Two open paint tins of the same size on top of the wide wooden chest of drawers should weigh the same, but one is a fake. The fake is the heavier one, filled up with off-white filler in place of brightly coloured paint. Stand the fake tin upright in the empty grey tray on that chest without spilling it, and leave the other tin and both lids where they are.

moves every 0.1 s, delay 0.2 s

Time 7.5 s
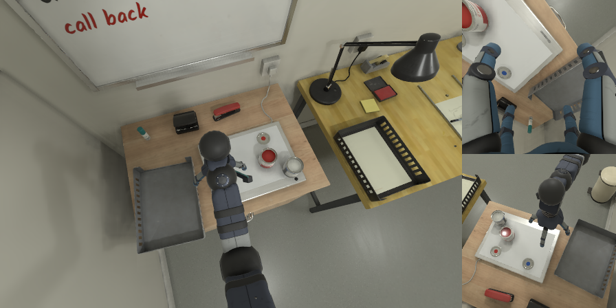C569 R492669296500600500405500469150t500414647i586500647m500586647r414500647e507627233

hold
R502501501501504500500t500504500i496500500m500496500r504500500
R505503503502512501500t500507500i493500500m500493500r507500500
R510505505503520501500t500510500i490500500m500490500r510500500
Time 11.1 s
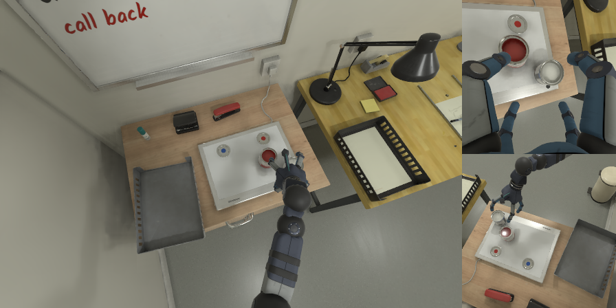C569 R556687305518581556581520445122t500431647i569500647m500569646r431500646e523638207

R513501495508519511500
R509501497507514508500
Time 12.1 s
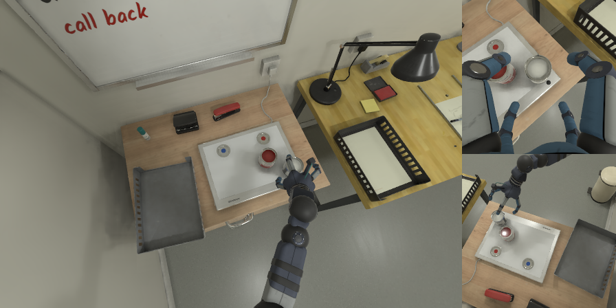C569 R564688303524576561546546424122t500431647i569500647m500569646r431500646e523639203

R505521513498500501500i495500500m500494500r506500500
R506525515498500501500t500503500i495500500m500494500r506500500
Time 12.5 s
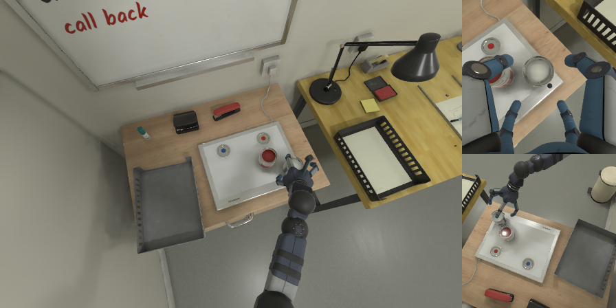C569 R566695307523578559545545423112t500436647i564500646m500563646r437500646e525638208

R505521513498500501500t500503500i495500500m500494500r506500500
R504517510498500500500t500504500i495500500m500494500r506500500
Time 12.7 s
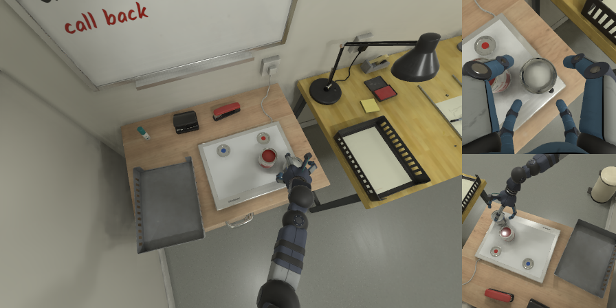C569 R567701311523579557545544422107t500437647i561500646m500559646r441500646e527636213

R503512507t500504500i495500500m500494500r506500500
R501508504499500501500t500504500i495500500m500495500r505500500
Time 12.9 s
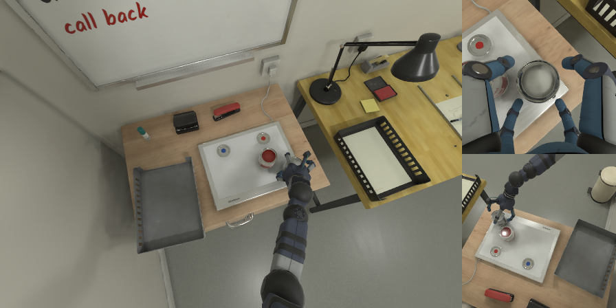C569 R568706313522580556544543421102t500438647i558500646m500556646r444500646e529634218

R501504502t500504500i495500500m500495500r505500500
Rt500504500i495500500m500495500r505500500
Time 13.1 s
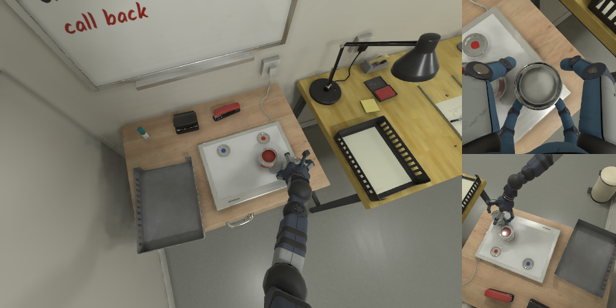C569 R568708315522580556545542421096t500441647i555500646m500553646r447500646e531632222

Rt500505500i495500500m500495500r505500500
Rt500505500i495500500m500495500r505500500
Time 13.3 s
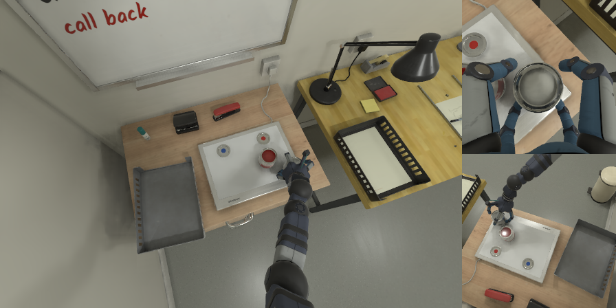C569 R569709315522580555544542421091t500443647i553500646m500550646r450500646e531632223

Rt500505500i495500500m500495500r501500500
Rt500505500i495500500m500495500r499500500
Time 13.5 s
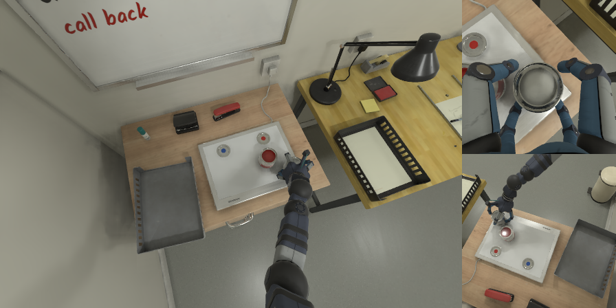C569 R569709315522581555544542421085t500446647i550500646m500547646r452500646e531632224

Rt500505500i495500500m500500501r499500500
Rt500505500i495500500m500501500
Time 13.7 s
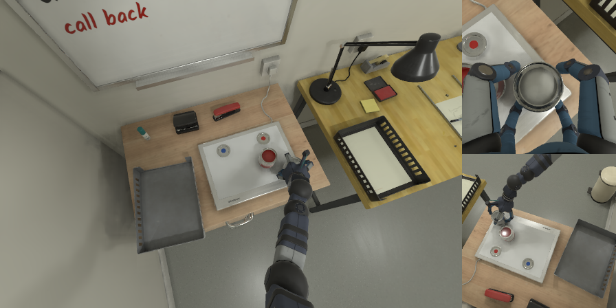C569 R569709315522581555544542421080t500449647i547500646m500545646r453500646e531632223

Rt500505499i492500499m500491498r509500499
Rt500518495i474500492m500471491r527500493
Rt500529491i459499483m500456482r543500484
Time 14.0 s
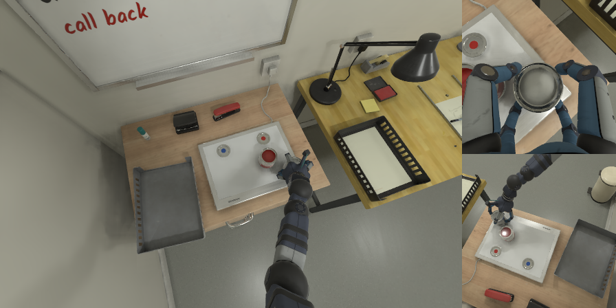C569 R569708315522580555544542421078t500452647i545500647m500546647r452500646e531632224

Rt500533488i455499479m500454478r546501480
Rt500531489r544502481
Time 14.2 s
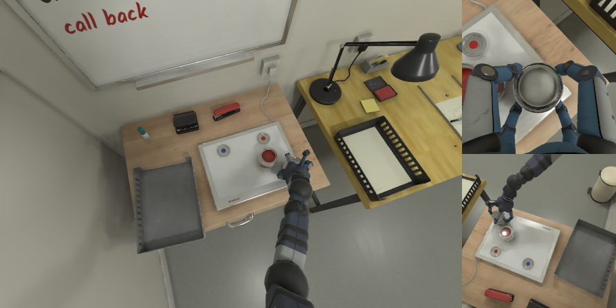C569 R569709315522581555544542421073t500454646i544501646m500543646r455499646e531632224

Rm499455478
hold
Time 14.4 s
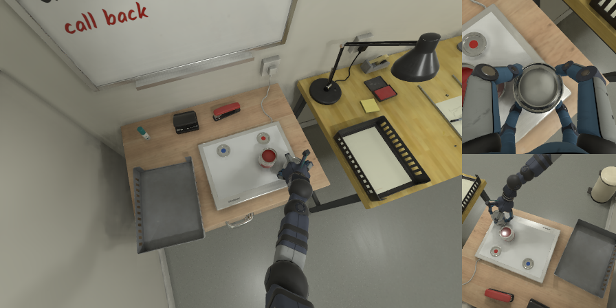C569 R569708315522581555544542421071t500455646i543501646m501542646r456499646e531632224

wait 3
Rm498455478r544503481
hold
hold
R500497501499500500500
R500493501498500500500i456497480r544504481
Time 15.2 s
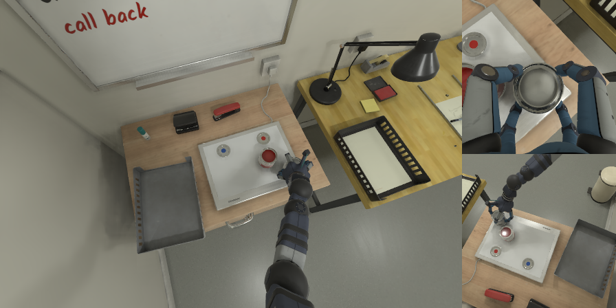C569 R569708315522581555544542421071t500456645i543501646m501543646r456499646e531632224

R500486501498500501500
R500481500498500501500
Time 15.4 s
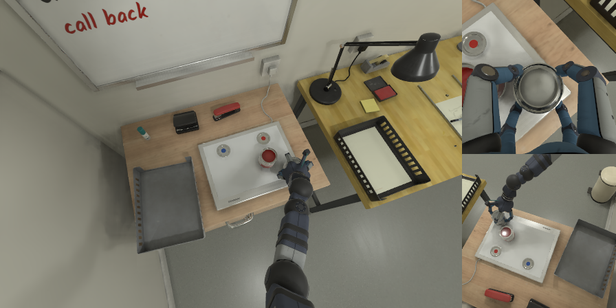C569 R568708315521582553544541420071t500456645i543502646m501543646r456499646e531631224

R501476500498500501500
R500475501
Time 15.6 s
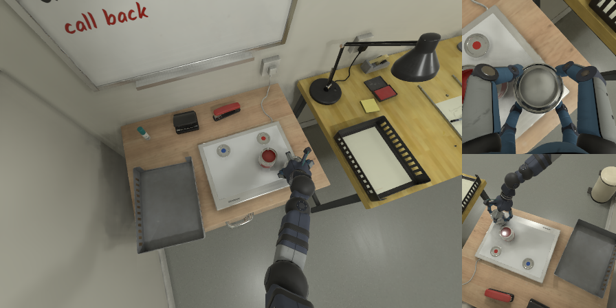C569 R568704315521583552544540419071t500456645i543502646m501543646r456500646e531632224

R501477501499500500500m498454478r544505480
R500480500
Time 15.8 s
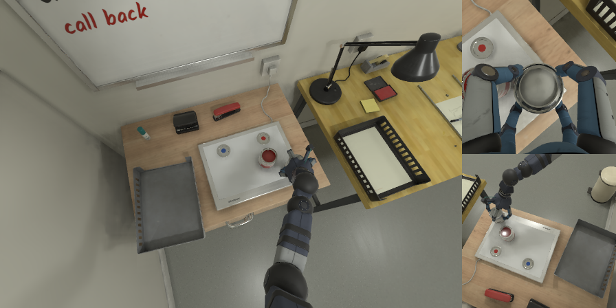C569 R569699315520584551543539419071t500456645i543502646m501543646r456500646e531632223

R500485500
R500491500
